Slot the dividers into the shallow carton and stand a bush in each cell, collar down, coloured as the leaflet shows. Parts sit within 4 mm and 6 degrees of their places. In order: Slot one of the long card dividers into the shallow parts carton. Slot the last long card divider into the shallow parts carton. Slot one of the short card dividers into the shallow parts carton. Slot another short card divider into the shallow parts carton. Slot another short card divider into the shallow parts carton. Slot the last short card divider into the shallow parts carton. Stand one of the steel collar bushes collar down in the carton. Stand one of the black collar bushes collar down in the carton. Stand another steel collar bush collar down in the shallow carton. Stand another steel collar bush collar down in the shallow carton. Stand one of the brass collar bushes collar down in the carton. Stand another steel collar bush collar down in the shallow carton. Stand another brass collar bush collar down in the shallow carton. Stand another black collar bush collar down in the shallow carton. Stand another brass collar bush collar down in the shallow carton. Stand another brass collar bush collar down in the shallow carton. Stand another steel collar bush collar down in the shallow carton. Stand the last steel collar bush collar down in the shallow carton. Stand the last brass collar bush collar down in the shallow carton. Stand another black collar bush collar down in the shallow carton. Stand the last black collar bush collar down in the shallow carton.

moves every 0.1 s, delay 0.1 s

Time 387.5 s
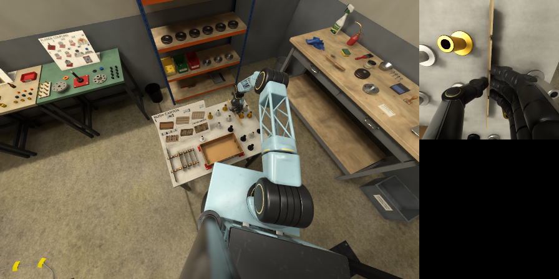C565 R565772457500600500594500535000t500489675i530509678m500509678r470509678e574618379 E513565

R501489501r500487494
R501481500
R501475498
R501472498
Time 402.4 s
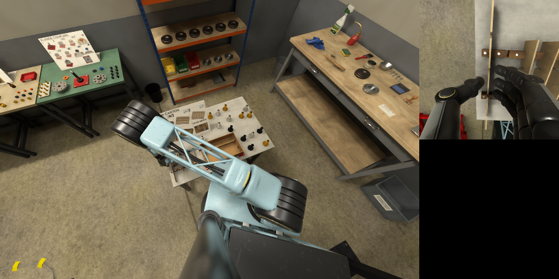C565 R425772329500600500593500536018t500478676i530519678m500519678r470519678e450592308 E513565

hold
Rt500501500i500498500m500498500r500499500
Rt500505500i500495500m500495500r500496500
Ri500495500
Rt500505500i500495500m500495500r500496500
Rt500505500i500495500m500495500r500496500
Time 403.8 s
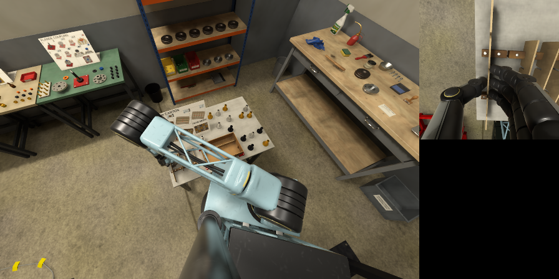C565 R425772329500600500593500536000t500487676i530508678m500509678r470510678e450592308 E513565

R500498499t500528485i500485493m500484493r500487494
R500490499
R501480499i500484493
R501470499
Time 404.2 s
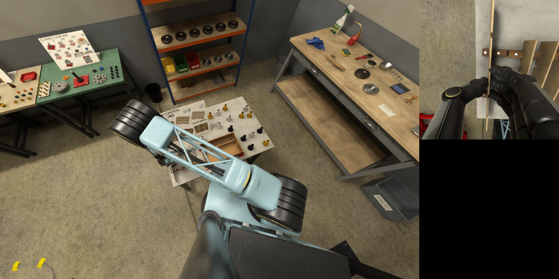C565 R426768329500600500593500536000t500489675i530508678m500509678r470509677e450588307 E513565

R501465499
R509465501
R518470503
R525478505500495500500
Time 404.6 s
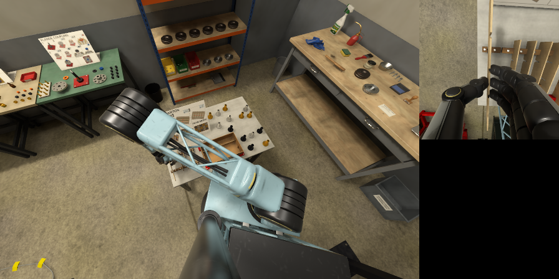C565 R429754329500600500593500536000t500489675i530508678m500509678r470509677e455574306 E513565

R527486507500490500500
R530491507500486499500
R532493508501485499500
R535493507501485499500
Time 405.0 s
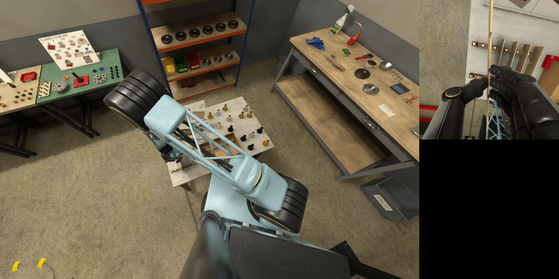C565 R442749332500600501585499553000t500489675i530508678m500509678r470509677e462567312 E513565

R536493506501485499500
R536495507501485499500
R537496508501485499500
R538495508500486499500
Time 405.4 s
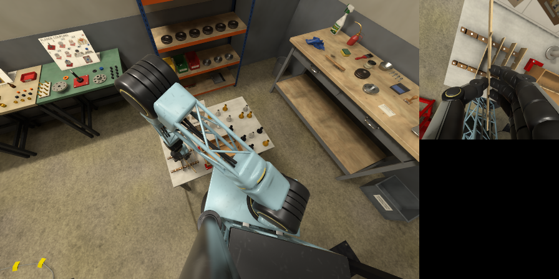C565 R457747335500600503571498571000t500489675i530508678m500509678r470509677e469563319 E513565

R539495507500486499500
R539498507501487499500
R539500507501487499500
R538500508501487499500
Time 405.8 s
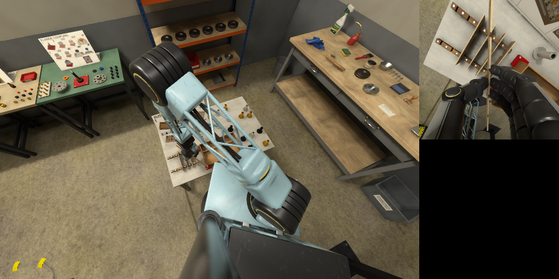C565 R474746338501600504555496583000t500489675i530508678m500509678r470509677e477561327 E513565

R538499509501487500500
R538498508501487500500e514499514
R538498509501486499500
R538499509501486499500t500525486i500485493r500487494
